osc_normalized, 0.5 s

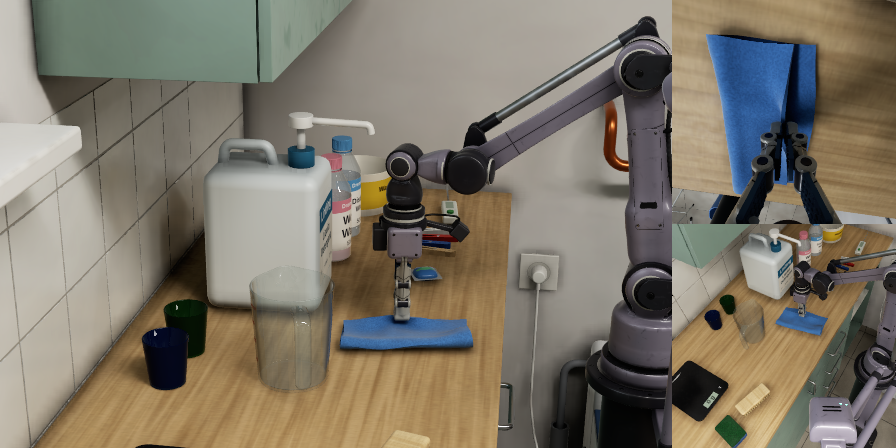R 368 -72 40, 0 1 -100, 17 -98 -1, 3. Camera 207 1524 767, 15 -93 -34, -99 -16 0

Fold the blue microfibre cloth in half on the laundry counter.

[0.013, -0.065, -0.007, 0.000, 0.000, 0.000, 1.00]
